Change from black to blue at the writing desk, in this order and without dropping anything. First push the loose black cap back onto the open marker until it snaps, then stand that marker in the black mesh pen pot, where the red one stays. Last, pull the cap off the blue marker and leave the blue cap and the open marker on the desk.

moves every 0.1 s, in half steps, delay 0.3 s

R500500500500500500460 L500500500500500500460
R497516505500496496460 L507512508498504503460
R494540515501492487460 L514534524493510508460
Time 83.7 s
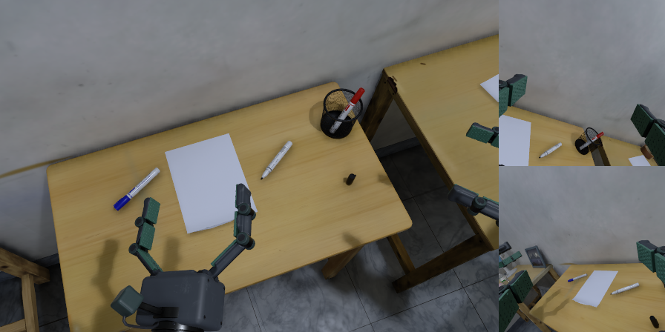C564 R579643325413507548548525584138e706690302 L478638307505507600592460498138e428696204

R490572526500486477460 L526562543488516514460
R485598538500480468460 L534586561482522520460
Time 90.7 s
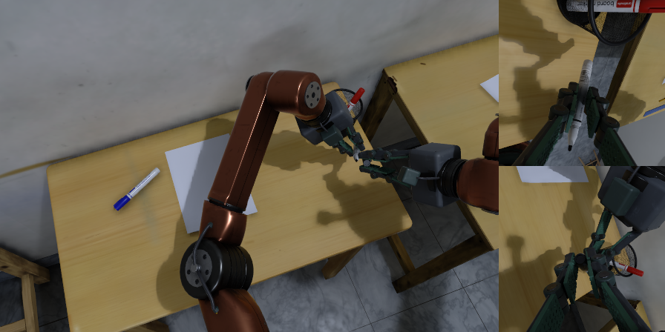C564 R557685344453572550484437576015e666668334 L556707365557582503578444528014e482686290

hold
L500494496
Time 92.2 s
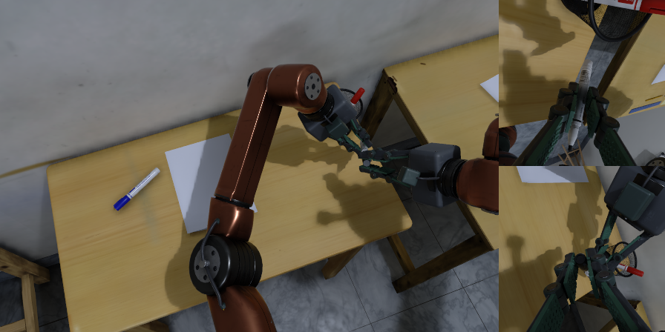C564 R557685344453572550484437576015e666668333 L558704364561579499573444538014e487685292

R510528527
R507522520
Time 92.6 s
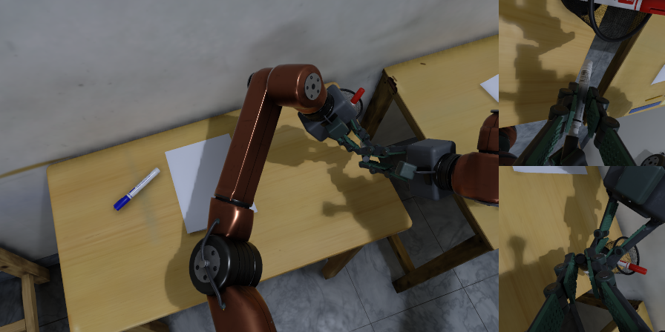C564 R559691349453572550484437576015e670671332 L558704364561579499573444538014e486685292

hold
hold
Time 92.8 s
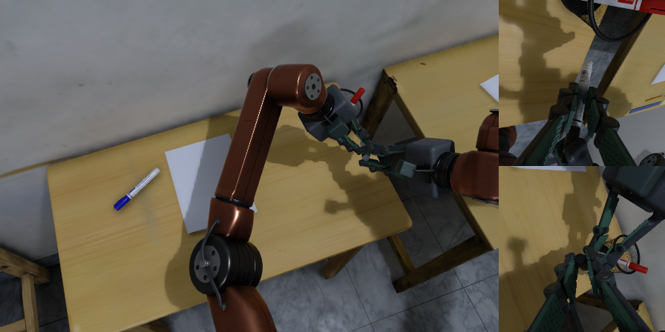C564 R559693351452572550484436575015e672673331 L558704364561579499573444538014e486685292

hold
R500496496 L500494496498502499500
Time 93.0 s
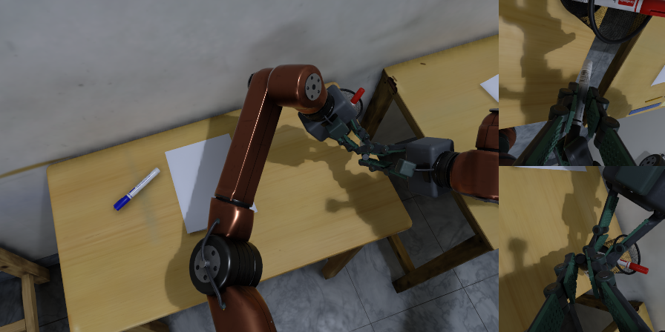C564 R559694351452572550484436575015e673673330 L558704365561579500573444539014e487685292

R499490490
R497488489
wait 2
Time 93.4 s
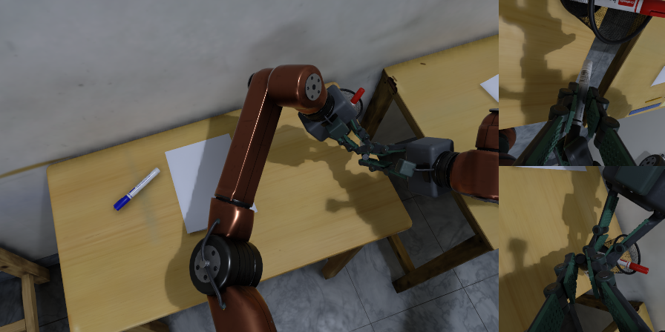C564 R559694351452572550484436575015e673673330 L558704365561579499573444539014e487686292

hold
L499502502500498500526
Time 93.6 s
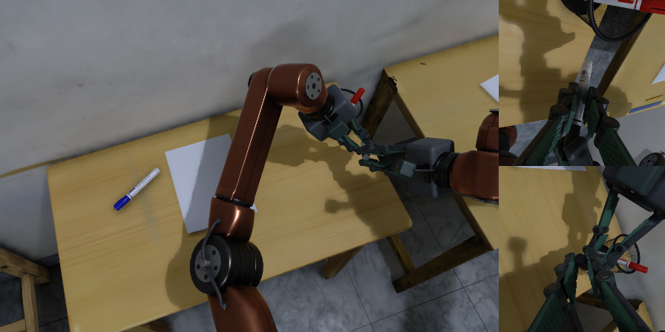C564 R559693351453572551484436575015e672673331 L559704364561579498574444538014e487685292

hold
R500496496
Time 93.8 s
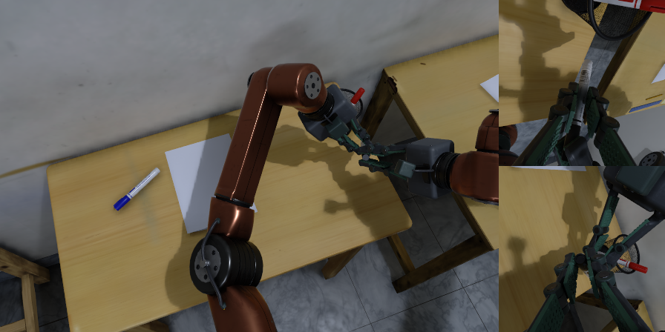C564 R559693351453572551484436575015e672673331 L558703364561579498574444538014e487685292

hold
hold
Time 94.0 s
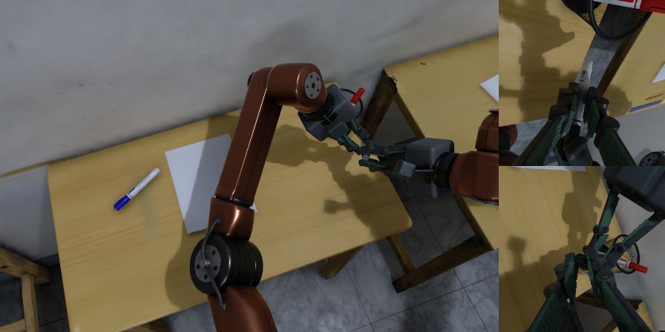C564 R559693350453572551484436575015e672673331 L558703364561579498573444538016e487685292

hold
R499496497 L498494499
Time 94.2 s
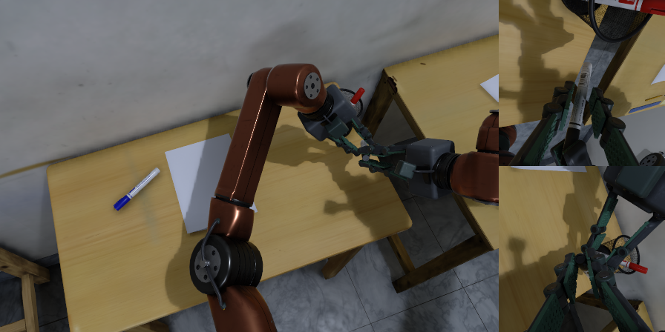C564 R559692350452572551484436575015e672673331 L558704364561579499573444539029e487685292

R494480483 L484476500
R488458465 L463456500502502501506
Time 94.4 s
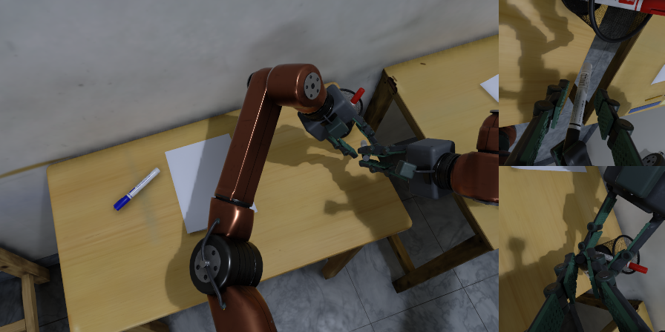C564 R559692350452572551484436575015e672673331 L558704364561579499573444539040e487685292

R478430458496500502500 L433442496505504503500
R473414466491500504500 L407444493511510504500
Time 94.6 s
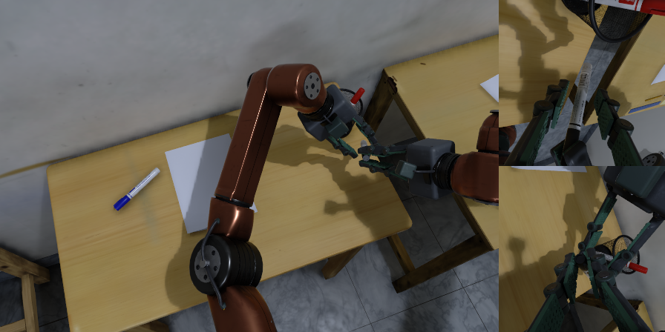C564 R559692350452572551484436575015e672672331 L558704364561579499573444539040e487685292

R474418513482500508500 L385470487518516508500
R476434562474500513500 L371496484525522512500
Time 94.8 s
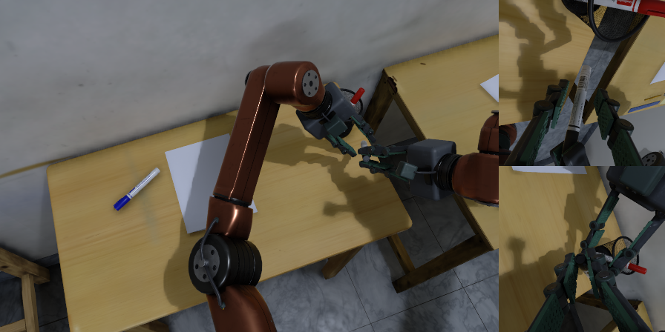C564 R559690348452572551484436575015e670671332 L556701365561579499573444539041e486684292

R481450605469500517500 L363518481530524515500
R482456623469500521500 L360526482533526514500
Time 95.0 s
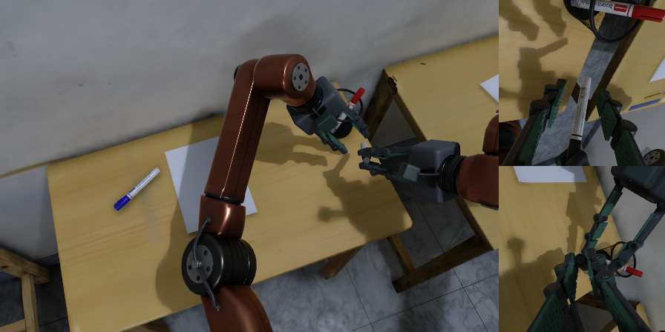C564 R557683345452572550485437576015e666668333 L550696364560580499575444536046e483681291

R484460629469502521500 L360528479533526514500e417520443
R484460629470502520500 L358526478533528514500e422520439
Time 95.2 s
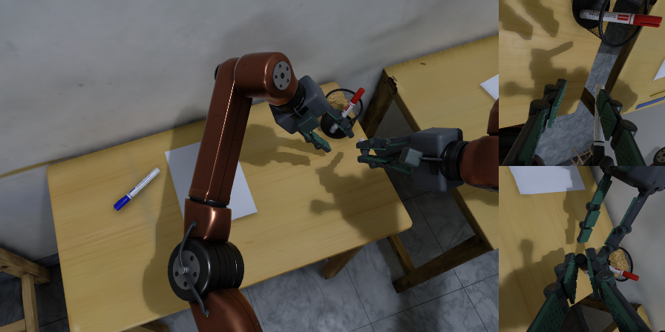C564 R554677348450574545486442580015e664666334 L540695363558581502578444528046e477679288

R485464623473502519500 L358528478532528516500
R486468612476502518500 L358526478534528517500
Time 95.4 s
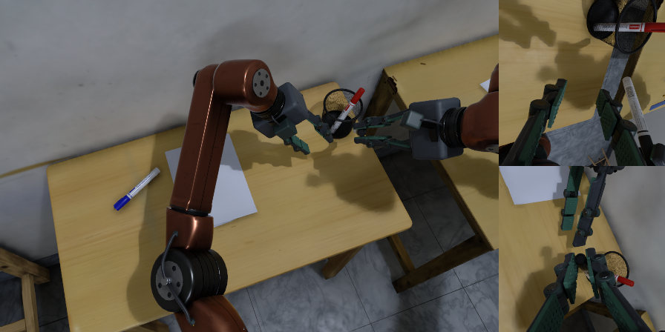C564 R553674357446576537488449585015e663668334 L529697362555583505582445518046e469681284

R490480586480502514500 L360526479534528517500
R492492562487502511500 L360526479533526514500
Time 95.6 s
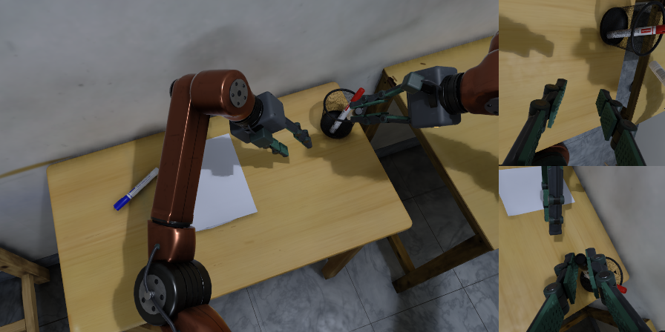C564 R552671368442576531491457590015e661669335 L518699360552585509585447506046e463682279

R496500535 L360528479533526514500
L360528479533526514500
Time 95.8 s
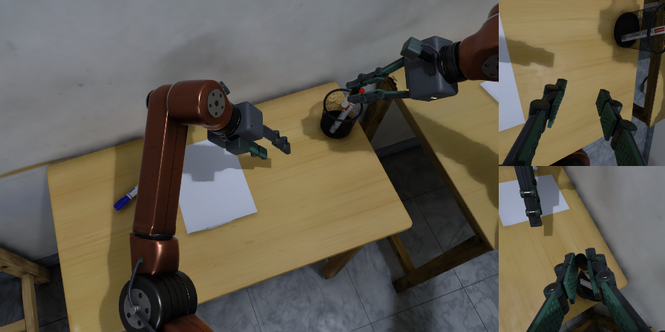C564 R551668377438575525493464593015e657669336 L506702359549586513587451495046e457684274

L360526479534526517500
L360526479534528517500
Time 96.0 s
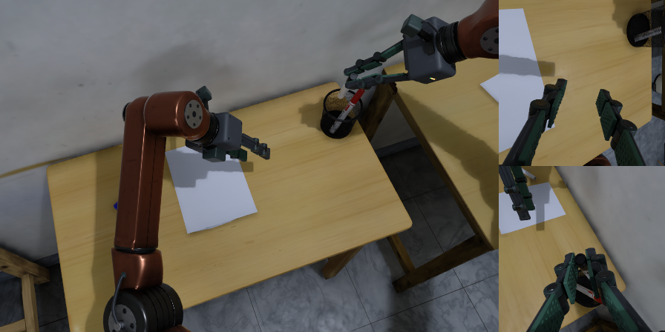C564 R550667383436574521494469595015e654669337 L495704357547586518588456484046e451684268

L360526479534528517500e462516434
L359528481533528514500
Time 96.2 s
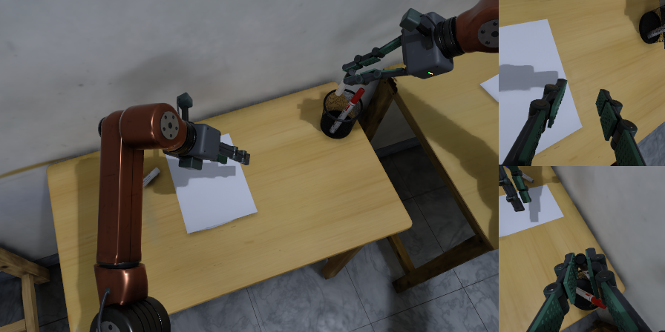C564 R550667385435573520495469595015e654670337 L484706356545586523588461474046e446686262

L359528481535526515500
L360528479535526515500
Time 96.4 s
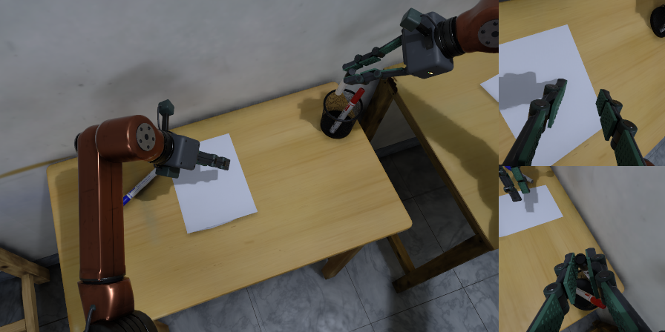C564 R550667385435573521495469595015e654670337 L473708354543586528587468464046e442686257

L366524481532524516500
L377522482530522515500
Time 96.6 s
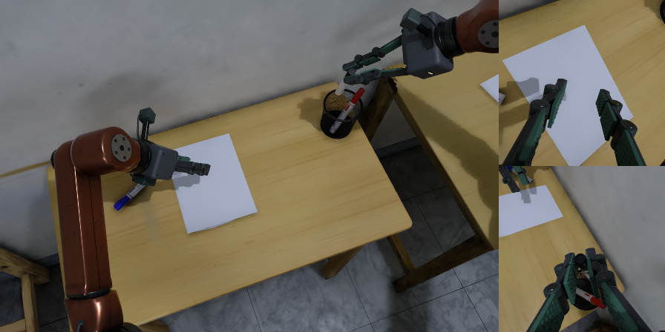C564 R550667385435573521496469595015e654670337 L461710353542585532585475454046e439688252

L398518485525518512500
R500500500 L424514488519514511500
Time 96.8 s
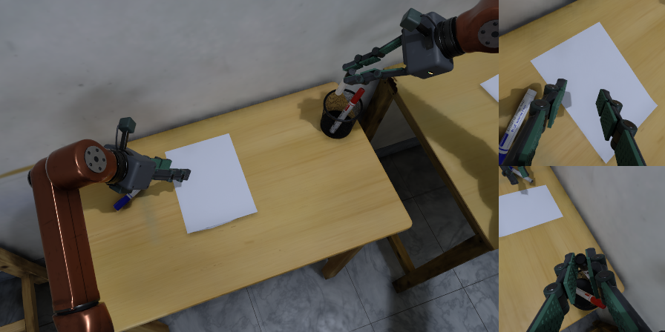C564 R550667385435573521496469595015e654670337 L450713352542583537582483446046e437689247

L454508492512508507500
L477504496
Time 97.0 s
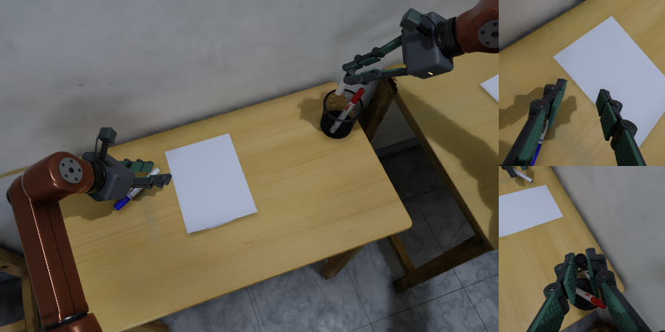C564 R550667385435573521496469595015e654670337 L440715350541581542579491439046e436689244

hold
hold
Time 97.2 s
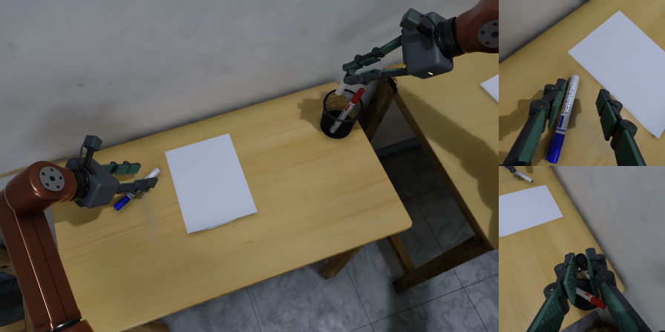C564 R550667385435573521496469595015e654670337 L432716349541579545576497435046e435689242

hold
hold
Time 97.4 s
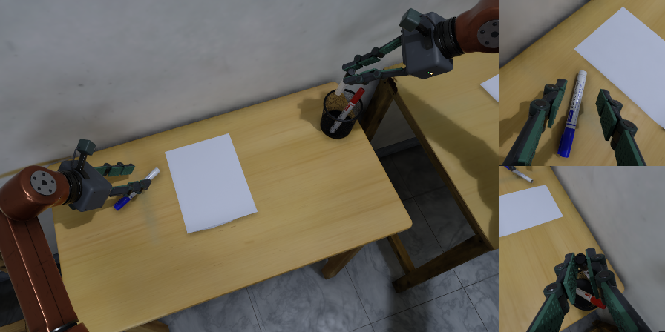C564 R550668385435573521496469595015e654670337 L430717349541579546575500434046e435689241

hold
hold
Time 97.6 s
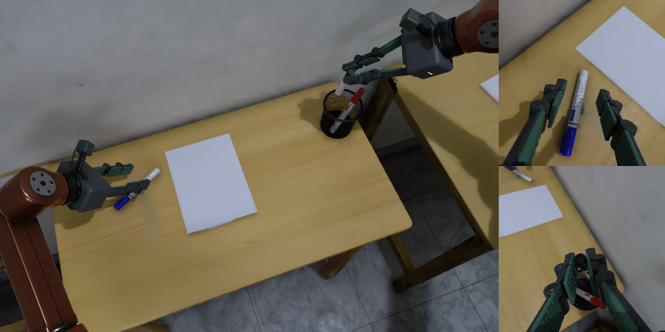C564 R550668385435573521496469595015e654670337 L429717349540579546575500434046e435689241

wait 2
R501526498 L507514504500500500490
R501554498 L513530510
R501584498e518556492 L515544513
R500600500 L513546514
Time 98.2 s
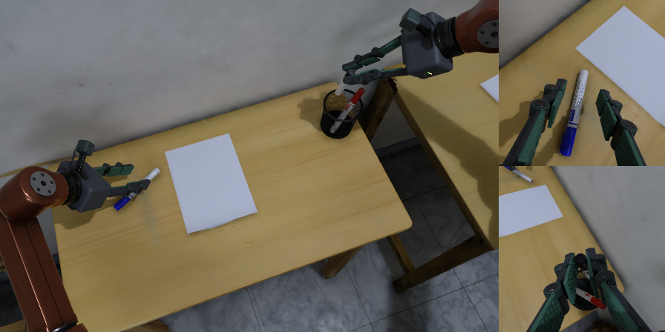C564 R550668385435573521496469595015e654670337 L429717349540579546575500434046e435689241

R501606498 L508538509
R501606498 L507532504
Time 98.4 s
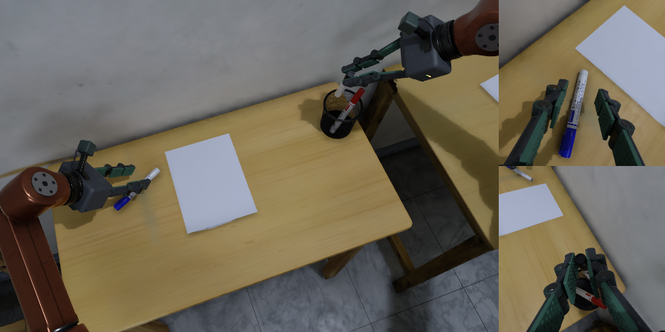C564 R549671385435573521496469595015e655672337 L430718349540579546575500434038e435690241

R501594498 L505520503
R501578498
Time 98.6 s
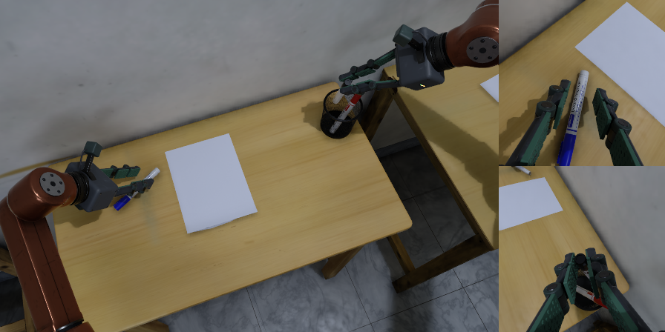C564 R550678386435573521496469595015e656677336 L431722351540579546575500434036e436692242

R501556498
R501540498
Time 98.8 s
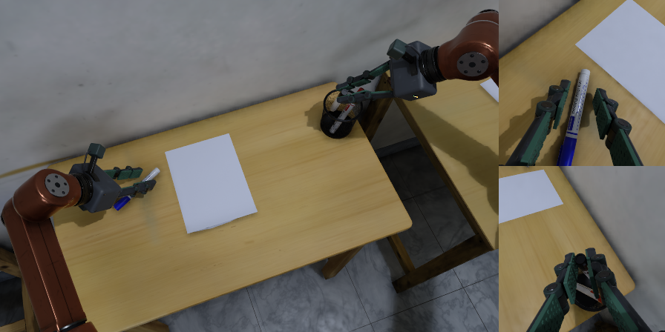C564 R550687385435573521496469595015e658682335 L432725351540579546575500434036e436693242

R501524498
R500512500
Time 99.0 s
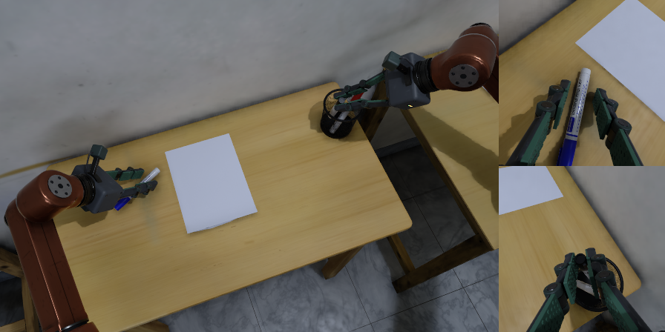C564 R550694385435573521496469595015e660686334 L432726351540579546575500434036e436694242

hold
R500500500500500500525 L500498500500500500464
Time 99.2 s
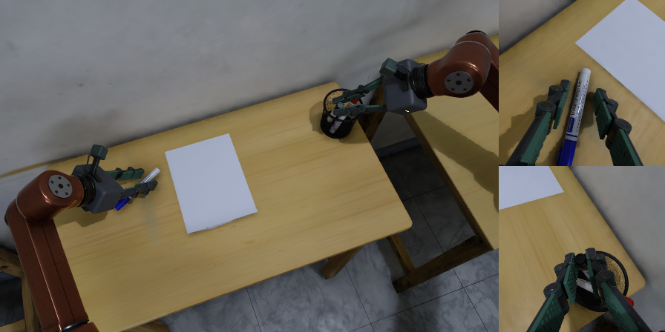C564 R550698385435573521496469595015e661688333 L432726351540579546575500434036e436694242

hold
hold
